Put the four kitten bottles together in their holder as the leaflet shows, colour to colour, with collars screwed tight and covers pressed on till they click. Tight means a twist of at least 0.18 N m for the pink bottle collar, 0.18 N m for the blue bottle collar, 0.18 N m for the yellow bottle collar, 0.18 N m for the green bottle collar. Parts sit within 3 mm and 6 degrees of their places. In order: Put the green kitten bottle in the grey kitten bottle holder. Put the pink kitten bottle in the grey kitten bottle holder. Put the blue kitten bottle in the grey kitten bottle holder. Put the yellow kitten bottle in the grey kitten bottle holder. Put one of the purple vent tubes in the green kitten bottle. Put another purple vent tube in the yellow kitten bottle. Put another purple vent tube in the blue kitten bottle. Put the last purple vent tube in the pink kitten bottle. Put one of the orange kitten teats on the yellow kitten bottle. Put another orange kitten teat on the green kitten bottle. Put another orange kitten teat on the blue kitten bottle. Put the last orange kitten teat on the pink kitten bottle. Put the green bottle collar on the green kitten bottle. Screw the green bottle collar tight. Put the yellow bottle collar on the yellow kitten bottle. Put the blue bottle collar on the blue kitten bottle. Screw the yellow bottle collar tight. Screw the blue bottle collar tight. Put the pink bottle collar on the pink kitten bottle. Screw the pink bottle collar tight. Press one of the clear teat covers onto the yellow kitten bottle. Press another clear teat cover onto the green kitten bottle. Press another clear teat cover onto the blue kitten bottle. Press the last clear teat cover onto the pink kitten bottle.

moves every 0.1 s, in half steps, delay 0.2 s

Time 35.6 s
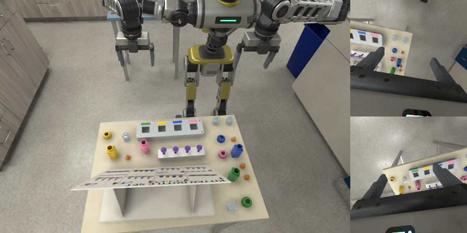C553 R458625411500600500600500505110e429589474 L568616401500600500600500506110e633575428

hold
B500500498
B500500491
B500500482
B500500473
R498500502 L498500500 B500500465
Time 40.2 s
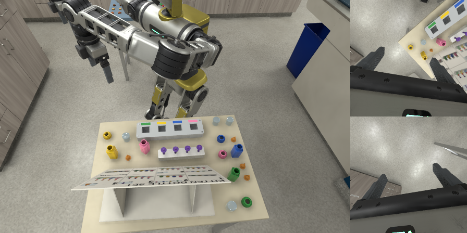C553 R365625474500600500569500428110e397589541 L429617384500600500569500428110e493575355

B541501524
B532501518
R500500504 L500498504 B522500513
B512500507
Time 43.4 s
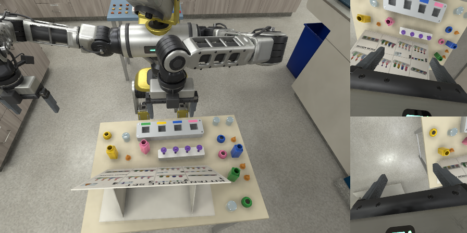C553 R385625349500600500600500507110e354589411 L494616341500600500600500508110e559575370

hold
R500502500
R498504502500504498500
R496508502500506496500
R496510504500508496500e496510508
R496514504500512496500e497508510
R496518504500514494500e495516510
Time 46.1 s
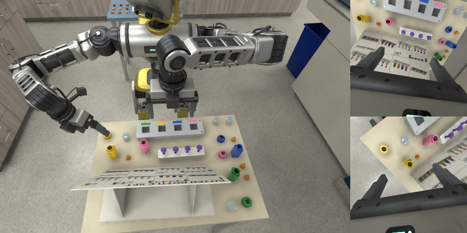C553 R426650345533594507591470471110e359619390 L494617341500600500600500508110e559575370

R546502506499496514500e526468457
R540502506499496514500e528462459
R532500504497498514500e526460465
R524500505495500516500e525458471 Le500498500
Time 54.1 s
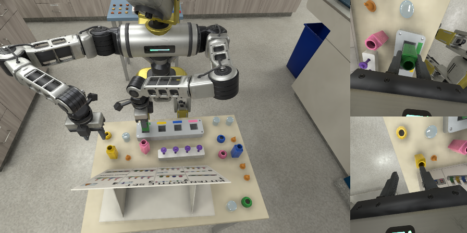C553 R422660344500600500600500507052e362602384 L464672371500600500491500600032e533598359

L498528500e496508498
L498534500500498500500e494514498
L498534498e496518498
L500532500500500500500e496518498
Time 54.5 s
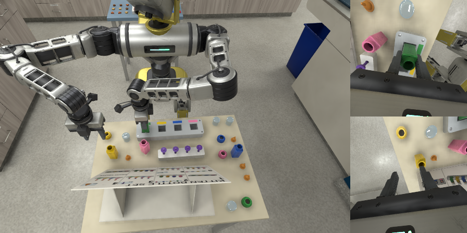C553 R422660344500600500600500507052e362602384 L464676371500600500491500600032e532599358

L500524500e494508500
Re500498502 L500514500e500504498
hold
hold
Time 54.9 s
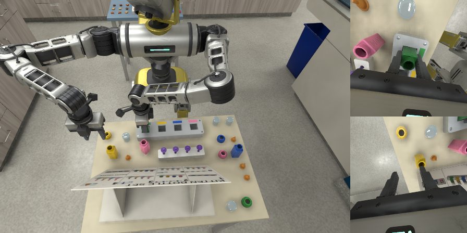C553 R422660345500600500600500507052e362602384 L464682371500600500490500600032e530602358

hold
R500500498 L500502500500500500520
R500500496 L500498500
R498500496 L500486500
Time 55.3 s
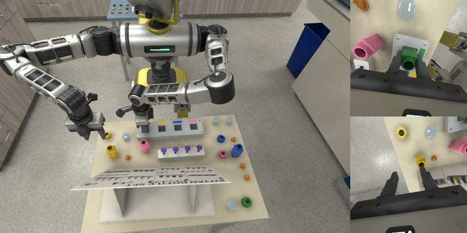C553 R422660344500600500600500507052e362602384 L464682371500600500490500600032e531602358

R502500498 L506470498
R512502501498504500500 L534462492
R526506503498508500500 L565462485
R544510506500514500500 L595474477
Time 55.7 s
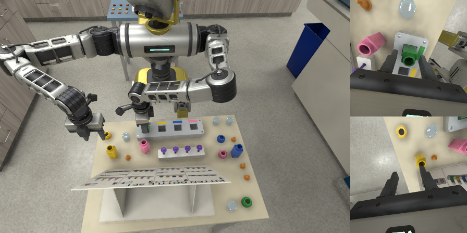C553 R422660344500600500600500507052e362602384 L465678371500600500490500600052e532600358

R558514507500522500500 L613486472
R568516507500532500500 L619492468
R575518508500538500500e547494448 L619494468
R578518508500542498500 L621498468e609494551
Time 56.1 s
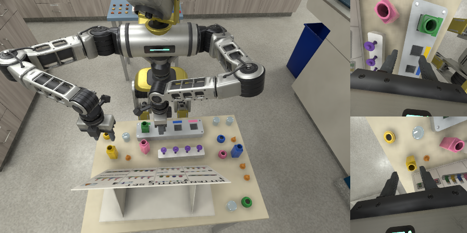C553 R432662345500600500600500494052e367602378 L486673365499600500490500600052e551596360

R580518508500544498500 L621498470e607494561
R580520508500544500500 L619496470e599500567
R577520508500540500500 L619498470e588502572
R569516509500532498500 L619498468
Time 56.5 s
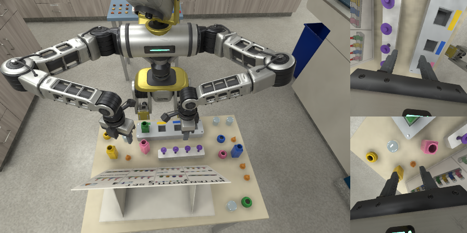C553 R449666347500600500593500464052e378601366 L511672359499600500490500600052e576595371

R556514507500524498500 L617498470
R540510504500516500500 L619498470
R528506503500510500500 L619498470
R514504501 L615498472
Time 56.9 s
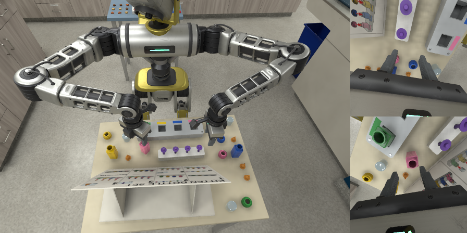C553 R463670348500600500583500444052e391603358 L536671352499600500490500600052e594596387

R504502502 L607498475e527504551
L585498480e518500537
L557498485e509504520
L530498493
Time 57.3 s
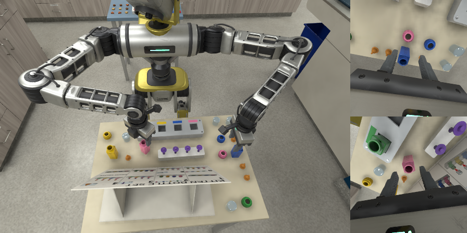C553 R465670349500600500581500442052e394603356 L560671346499600500490500600052e603599401

hold
hold
hold
hold
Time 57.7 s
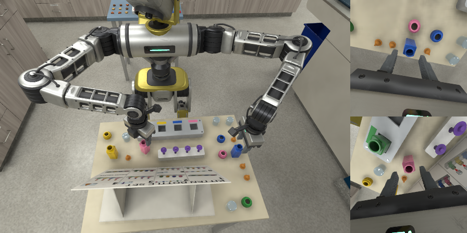C553 R465670349500600500581500442052e394603356 L566671345500600500490500600052e604599404

hold
R502518498500502500500
R502536498500504500500
R502548500500504500500
R500550500
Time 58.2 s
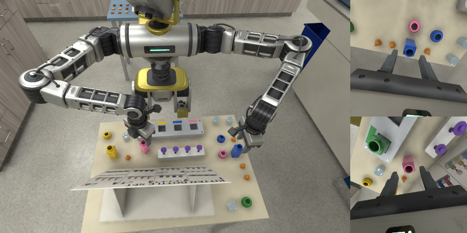C553 R465672348500600500581500441052e395604356 L565671345500600500490500600052e604599404

R500542500
R500528500
R500514500
hold
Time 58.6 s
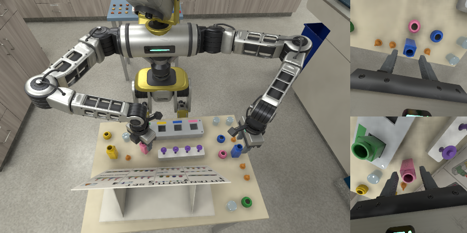C553 R465681348500600500580500440052e396609355 L565671345500600500490500600052e604599404

hold
R500498502500500500473
hold
R500500500
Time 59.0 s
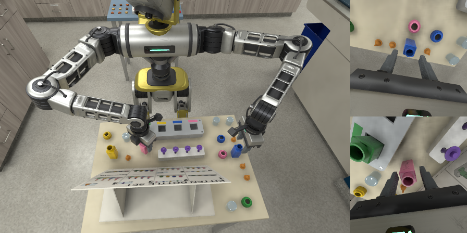C553 R465683348500600500580500440052e396610355 L565671345500600500490500600052e604599404

hold
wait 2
R506482502500498500500
R516464507500494500500
R541456522500484500500
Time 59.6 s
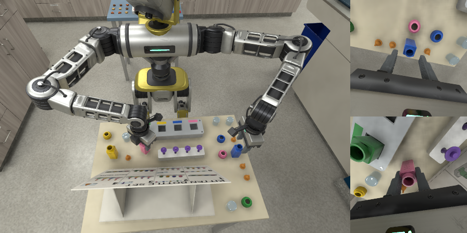C553 R465683348500600500580500440032e396610355 L565671345500600500490500600052e604599404

R566460537500474500500
R586466544500466500500
R594472547500462500500
R599480551500458500500
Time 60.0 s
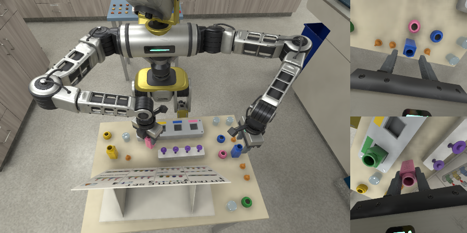C553 R474675353500600500586500449032e403606353 L565671345500600500490500600052e604599404

R601486553500456500500e608492493
R601490553500456500500e612494502
R599494551500458498500e609498511
R595498549500464498500
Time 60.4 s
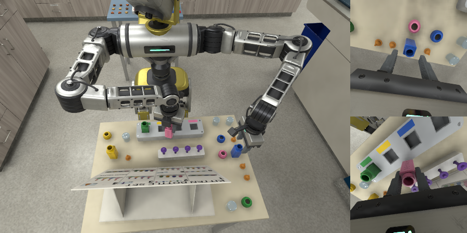C553 R494671363499600500597501477032e425605350 L565671345500600500490500600052e604599404

R586502544500470498500
R564510533500480500500
R541512520500488500500
R518508509
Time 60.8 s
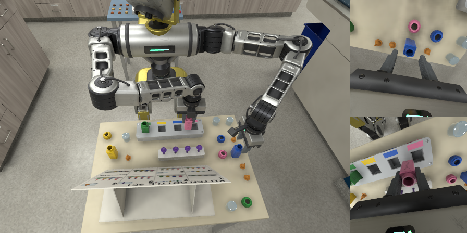C553 R515670374500600500600500505032e446605353 L565671345500600500490500600052e604599404

R506504504
hold
hold
R498514498 L498518502500506500500
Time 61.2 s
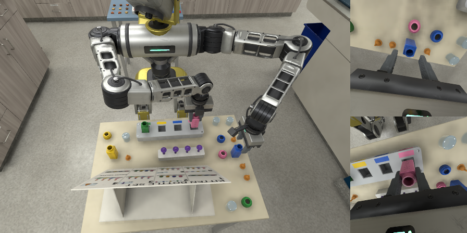C553 R520672377499600500600501510032e452606355 L565671345500600500490500600052e604599404

R498526498500500498500 L496536504500510500500
R500534498 L498548504500508500500
R500534500 L498550502
R500532500 L500542500
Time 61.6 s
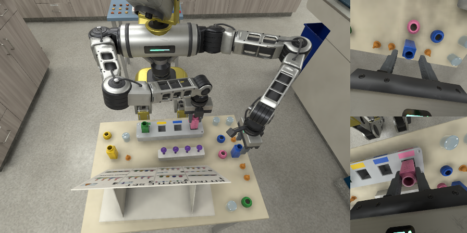C553 R520675376500600500600500510032e452608355 L565674345500600500494500600052e604600403

R498524500 L500528500
R498514500 L500512500
hold
L500500500
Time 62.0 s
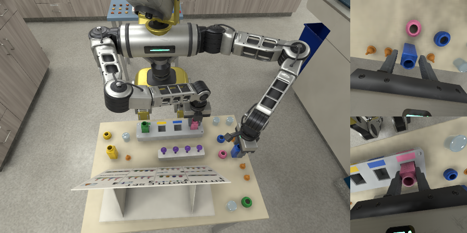C553 R520681376500600500600500510032e452611355 L565683346500600500495500600052e603603402

R500500500 L500500500500500500473
hold
hold
hold
hold
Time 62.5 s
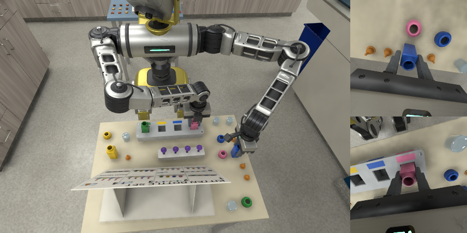C553 R520682376500600500600500510032e452612355 L565683346500600500495500600031e603603402

L500500500500500500493
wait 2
R500500500500500500520
R500498500
R500486500
R498470498 L498498500
R484448493 L498488500
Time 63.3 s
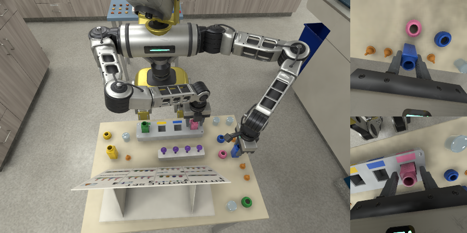C553 R520682376500600500600500510052e453611355 L565683346500600500495500600032e603603402

R463436488 L496474500
R435444475500502500500 L482462505
R408464465 L466456510
R394482455500504502500 L445460517
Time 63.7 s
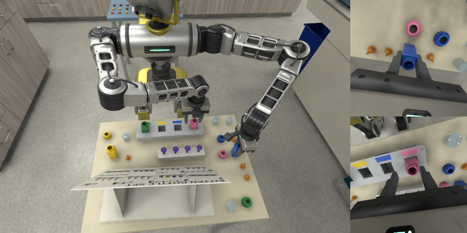C553 R516672375501600500600499510052e448606353 L565681346500600500495500600032e604603402

R390494455 L427466522e485474475
R390502455500504502500 L419476526502498500500e478476463
R392506457 L417482526
R394508455502502500500 L417490528500498500500
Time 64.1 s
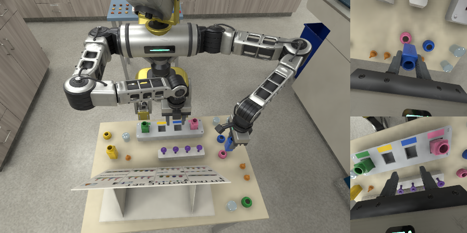C553 R495667367500600499600500508052e425602350 L554673349500600500495500600032e602599400

R394510455502504500500 L417496528500498500500
R392508453 L415498530500496500500
R392510455500504502500 L415502532e453490444
R392510457 L415504532500498502500e447488445
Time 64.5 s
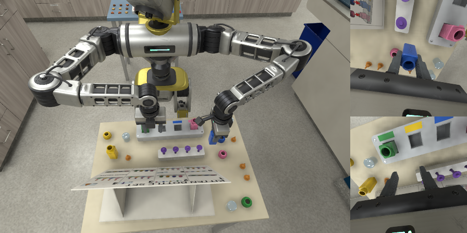C553 R472668357501600500600499505052e400603354 L536670355501600500494500600032e596596390

R394510459 L418504534
R398508459498502500500 L420504538
R404506463 L424506542500498500500
R424504470500502502500 L432506543
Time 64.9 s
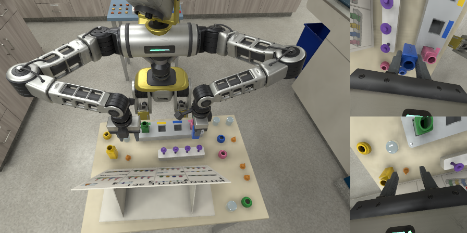C553 R449670348501600500600499504052e379604365 L518671362500600500492500600032e585594378

R449502481 L446506541
R475500489 L466504534
R492498496 L481502527
L493500516
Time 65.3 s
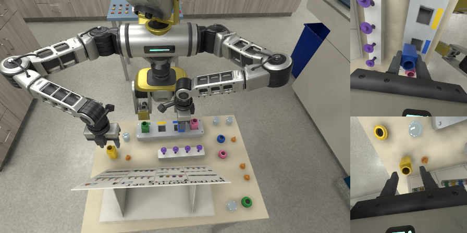C553 R433671342500600500600500502052e369606375 L504672371501600500491500600032e572594369

hold
hold
hold
R502518502 L500514498
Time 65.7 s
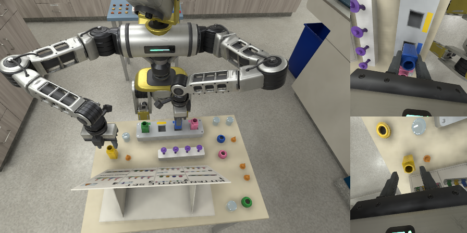C553 R432671341500600500600500502052e369605375 L501672375500600500491500600032e569594367

R502536502e504506496 L500528498e494512494
R500548502 L500536500e492516492
R500548500 L498536500e492518492
R500540500 L498534500
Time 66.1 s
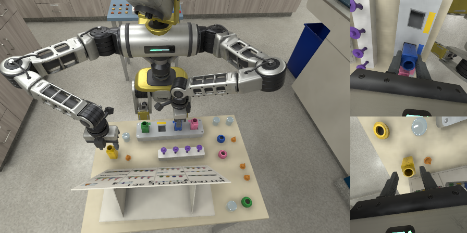C553 R432676341500600500600500502052e369606375 L501676374500600500491500600032e569596367

R500528500 L500526500
R500512500 L500512500500498502500
L500504500
hold
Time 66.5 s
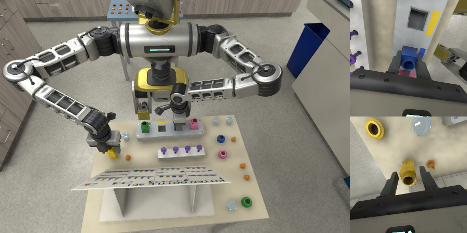C553 R432683341500600500600500502052e370609374 L501682375501600500491500600032e567600365

R500500500500500500473
hold
hold
hold
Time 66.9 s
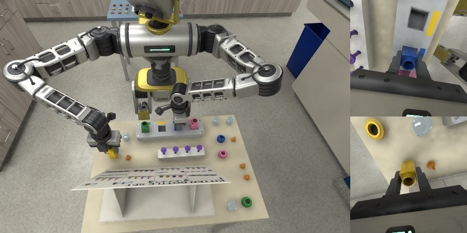C553 R432683342500600500600500502032e370609374 L501682375500600500490500600032e568600366

hold
R500500498500500500493
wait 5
L500500500
hold
hold
hold
L500500500500500500520
R502498502 L500498500
R508486504500498500500 L500486500
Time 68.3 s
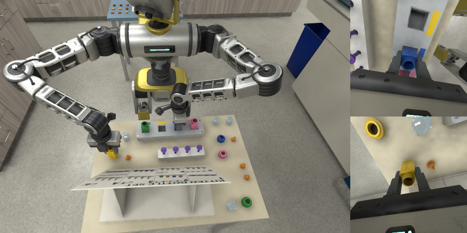C553 R432683341500600500600500502032e370609373 L501682375500600500490500600032e568600366

R518474507 L502470496
R545470518 L509446482
R574470530500498500500 L518428465500500500480
R590472540500496500500 L535432434
